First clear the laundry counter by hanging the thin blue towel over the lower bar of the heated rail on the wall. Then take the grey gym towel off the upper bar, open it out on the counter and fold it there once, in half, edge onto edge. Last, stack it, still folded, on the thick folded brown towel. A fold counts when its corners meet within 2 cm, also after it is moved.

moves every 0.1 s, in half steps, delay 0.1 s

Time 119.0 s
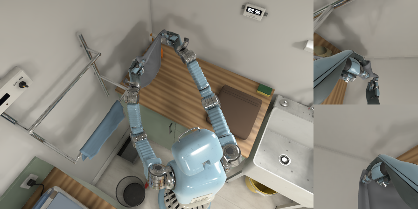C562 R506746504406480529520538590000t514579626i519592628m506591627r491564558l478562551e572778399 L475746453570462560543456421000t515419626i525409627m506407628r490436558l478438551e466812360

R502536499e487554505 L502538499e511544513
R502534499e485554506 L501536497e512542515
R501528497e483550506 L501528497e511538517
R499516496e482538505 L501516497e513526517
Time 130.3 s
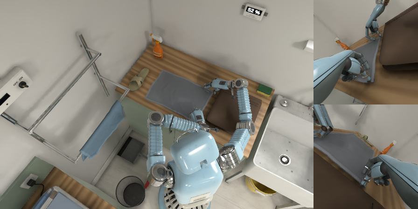C562 R592850462499600500410499543029t516566626i525612627m507612627r491563572l480561562e630824378 L561850407499600500509500400030t516434627i526388627m507388627r491437572l479440562e491794380

R500514500
L499510498
hold
Rt500504502i500496501m500495501 Lt500495502i500505501m500505501
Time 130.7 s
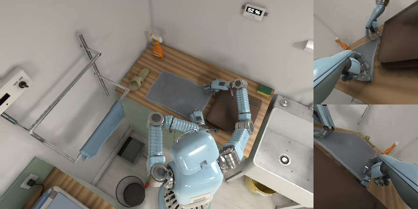C562 R592852462499600501409499541029t516566626i525612627m507612627r491563572l480561562e629824379 L561852407500600501509501400030t516434627i526388627m507388627r491437572l479440562e491795380

Rt500505500 Lt500493500
Ri500496501 Lt500493499
Rt500505498i500496500m500495500 Lt500494498i500505500m500505500
Rt500504499i500495500m500495500 Lt500497499i500505500m500505500
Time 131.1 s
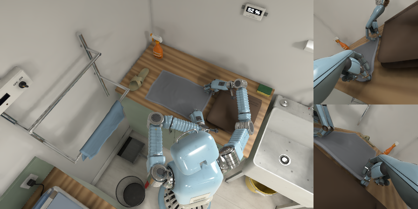C562 R592852462499600501409499541021t516571627i525609627m507607627r491563572l480561562e629824379 L561852408500600501509501400020t516428627i526392627m507392627r491437572l479440562e491795380

Li500505500m500505500
Ri500496501m500495501 Li499505500m500505500
Ri500496501m500495501 Lt500499500i499506500m500505500
Rt500497502i500496501 Lt500494499m500505500
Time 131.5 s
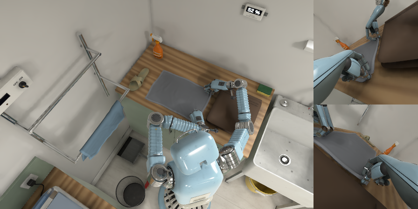C562 R592852462499600501409499541011t517576627i526604627m507603627r491563572l480561562e629824379 L561852408500600501509501400013t516425627i526396627m507396627r491437572l479440562e491795380

Rt499494501i500496500m500495500 Li500501500m500501500
Ri500495500m500495500 Li500499500
Ri500495500m500495500 Lt500504500m500499500
Ri500495501m500494500
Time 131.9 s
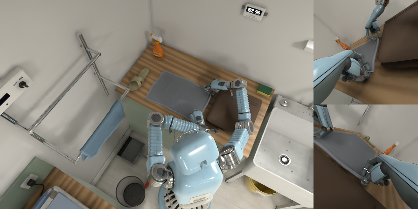C562 R591852462499600501409499541010t516573627i526600627m507598627r491563572l480561562e629824379 L561852408500600501509501400006t516420626i526397627m507397627r491437572l479440562e491795380

Rt500498501i500495501 Lt500504501i500500501
Ri500495501m499494501 Lt500498500
Ri500495500m499495500 Lt500496500
Rt500501500m500499500 Li500500501
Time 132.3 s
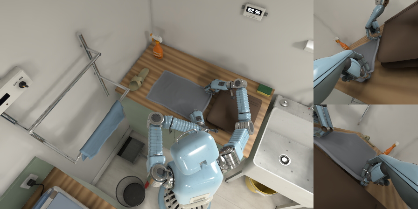C562 R592852462499600501409499541007t516570628i526594627m507593627r491563572l480561562e629824379 L561852408500600501509501400010t516423626i526397627m507396627r491437572l479440562e491795380

Rt501515496i498496499m499496498r500500498l500500499 Lt500501501
Rt502523492i497493497m499491496r500499496l500500497 Lt500501500
Rt502528489i496489496m498487495l501500496 Lt501495499
Ri497488496r500500496
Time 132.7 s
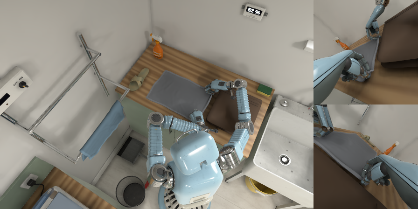C562 R592852462500600500409499541001t516575627i525592626m507592626r491562569l479561560e629824379 L561852408500600501509501400009t516421626i526397627m507396627r491437572l479440562e491795380

Rr500500496l501500497
Rr500500496l501500497 Lt500497499
Rr499500496l500500497
Rr499500496l500500497
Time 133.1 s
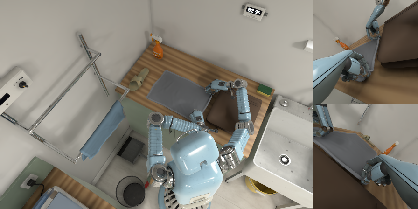C562 R592852462500600500409500541000t516575627i525591626m509592626r491562565l480561556e629824379 L561852408500600501509501400004t516417625i526397627m507396627r491437572l479440562e491795380

Rr499500496l500500497
Rl500500497
Rr500501497l500501497 Lt500502501
Lt501496498i499504499m499505499r500500498l501500499
Rr500502498 Lt501488494i498509498m499509497r500501496l501500497
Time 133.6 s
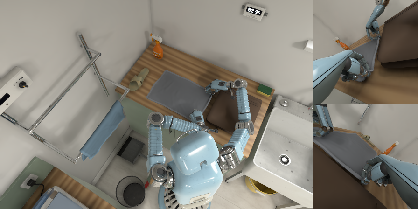C562 R592852462500600500409500541000t516575627i525591626m509592626r491561561l479561552e629824379 L561852408500600501509501400004t516417625i526397627m507396627r491437572l479440562e491795380

Lt502481491i498513497m499513496l501500496
Rr499502499 Lr500500496l501500496
Rr499502499 Lr500500496l501500496
Lr499500496
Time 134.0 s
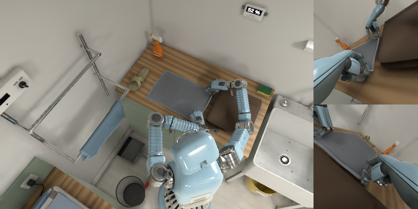C562 R592852462500600500409500541000t516575627i525591626m509592626r491563559l478562551e629824379 L561852408500600501509501400000t516413623i526398626m507398626r491438568l480440559e491795380

Lr499500496l501500497
Lr499500496l500500497
Lr500500496l500500497
R489494511501504502500 L485492506498500501500l500499497
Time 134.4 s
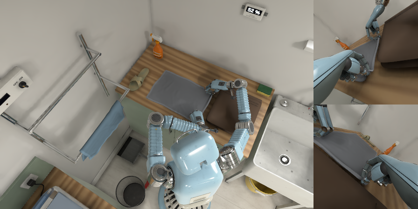C562 R592852462500600500409500541000t516575627i525591626m509592626r490564558l478562551e629824379 L561852408500600501509501400000t516413623i526398626m507398626r491438563l479439555e491795380

R467466525502510506500 L461464521501496502500r500499497
R445440536505514507500 L441440535504492500500l500499498
R437430537507516506500 L435430537504492500500r499498498l500499498
R435432537507516508500 L433434538505494502500e441452492
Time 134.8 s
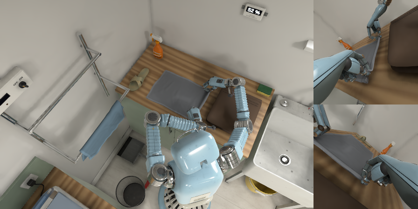C562 R586846466497600501412497547000t516575627i525591626m509592626r490564558l478562551e627823381 L555845412500600503512503401000t516413623i526399626m507399626r491438559l478438552e484791379

R436438539506514511500 L434438540505494502500r499498499e440454489
R434444540506514511500 L430444541506492500500e440462484
R432450541508514510500 L429450544506492500500
R430460541510514509500 L427460545505492502500
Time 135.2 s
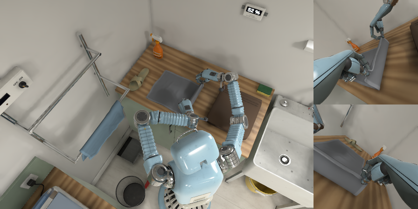C562 R571832475491599506418489556000t516575627i525591626m509592626r490564558l478562551e620820388 L540832421499600507517507402000t516413623i526399626m507399626r490436558l478438551e471782377

R429474544510516509500 L425474545505492502500
R425492545508518510500 L423492546504492500500i498512497
R423506544508518510500 L422506547503492501500
R423520544509518507500 L420518549503492501500e457504476
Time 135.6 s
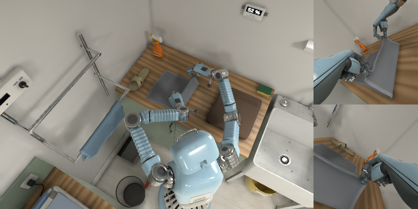C562 R555826485485598513426480564000t515576627i525591626m509592626r490564558l478562551e610819392 L523826431498600510523510403000t516413623i526399627m507399626r490436558l478438551e459779372

R425528545509518507500 L422526549503494501500m499511496
R429532544509518507500t503525489i497488496m496485495 L425530545502494499500
R431534539509518507500t503526489 L430532541502494499500
R440536533509518507500 L440532538
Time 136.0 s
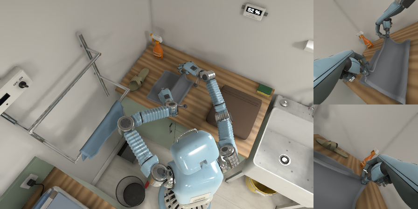C562 R538831495482596520436473572000t515576627i526590626m509592627r490564558l478562551e597821394 L506831441497599510527511404000t516413623i526399627m506399626r490436558l478438551e450781366

R449536530510516505500i494491497 L446532533503496501500
R455536528510514505500t504526489i494491497 L453532528
R460536524511512507500 L459534526
R464538522511512507500i497488496 L462534523e491512493
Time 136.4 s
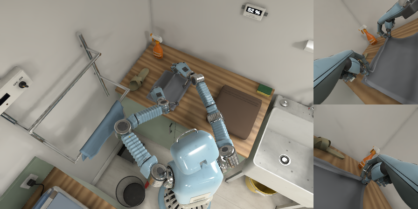C562 R526838502480594529446465577000t514576627i525590626m508592627r490564558l478562551e586823394 L494838449496599511530512405000t516413623i526399627m506399626r490436558l478438551e446786363

R465536522510512505500 L464532522502498499500
R465536520510512505500 L464532522
R465536520510512505500 L463534521
R471526515508510503500i495490496 L472526517
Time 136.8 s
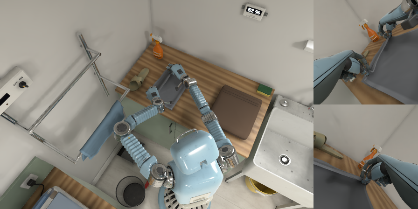C562 R518846507479590537455457578000t515576627i527589627m508592627r490564558l478562551e576823394 L485845454496599511531512406000t516413623i526399627m506399626r490436558l478438551e444789362

R487512505 L486512508
hold
Ri496489496
L502500499501498502500
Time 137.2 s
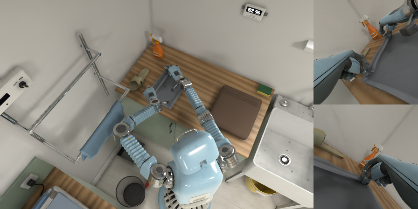C562 R514849510479589541459454579000t514576627i526589627m508592627r490564558l478562551e570821394 L481849457496599512531512406000t516413623i526399627m506399626r490436558l478438551e443791361

hold
L502498499500500500500
R500500500
hold
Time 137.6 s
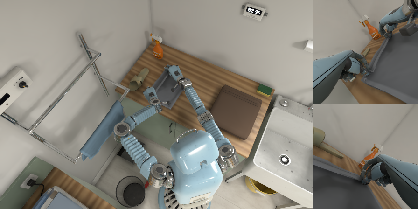C562 R514849509479589541459454579000t514576627i526589627m508592627r490564558l478562551e570821394 L482849456495599512532513406000t516413623i526399627m506399626r490436558l478438551e444791361

L500500500
Rt504525490i496491497m497487495 Lt502487494i497510497m500510497l501500501
R498500501t503513496i499502499m499499498r500500502l501499503 L496500501t501498499i498502499m501502499r500499504l502502503
R495500504t502496500i500517501m499514500r500499508l501499507 L494500502t500516504i499491501m501491501r500501505l502502508
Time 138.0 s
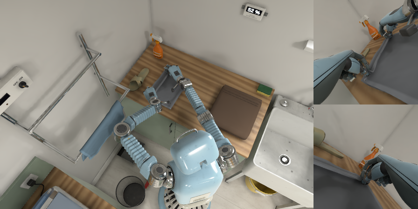C562 R514849510479589541459454579000t515576627i526589627m509592627r490564558l478562551e570821394 L482849457496599512531513406000t516413624i526399627m506400626r490436558l478438551e444791361

R493498505t502489500i501522500m499520500r500499512 L494500502t500523503i500486501m501485501r500501511l502501510
R494498502t501484500i501523500m499522500 L494500502t500525503i500486501m500485501r500501506l501500508
R494500502t500485499i499514500m499514500r500500506l501500502 L494498502t500511501i500492500m500492500
R493500503501500502500t500489499i499505500m499505500l501500502 L493498503t500506501m500498500r500500503l501500502
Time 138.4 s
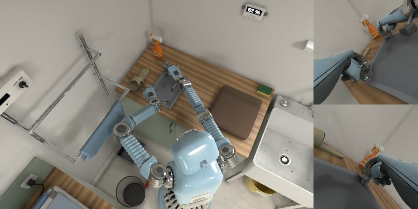C562 R513849510479589541459454579031t516566627i527614627m508614627r490563569l479561558e569818395 L480849457496599512531512406033t516435627i525385628m507385627r490437568l479440561e444791361

R493502503r500500502l501500502 L491498505t499503501
R493502503t501494497m500498500l501500502 L492496507t500503499i500501500
R493496503t502501498i500499500m500499500l501500502 L491490505t501498498r500500502
R494486502500498500500t502504498i499500500l501500502 L493482503t501498499i500499500
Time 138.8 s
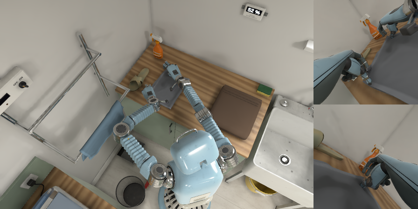C562 R511848511479588541459453578040t516559625i526616627m507616627r491563572l479561561e566814396 L479848459496599512532512406039t516440628i525385628m507384627r491437570l480440563e443791361

R498474501497496499500t501506499i500501500m500501500 L496474501i500499500m500499500
R509468495494492496500t499500501m500502500l501500501 L507468497t500501500i500498500m500498500e497476499
R525464486488490492500t499498503 L525468486497502499500
R542470476483486489500t499496503i500501500 L542470476496504500500
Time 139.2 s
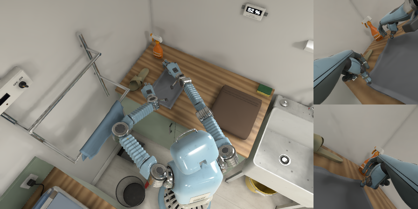C562 R512843511479590537455457578037t517563625i526616627m507617627r491563572l479561562e568813397 L479842458496599512531512406039t516438628i525384628m507383627r491437571l480440563e443788361

R559474463480484486500 L560478462496506500500
R571484452477482483500t500502498 L578486453493508498500
R584494445473480480500 L595496445490510497500e524488519
R591502440471478479500t500501500 L604502441489512498500
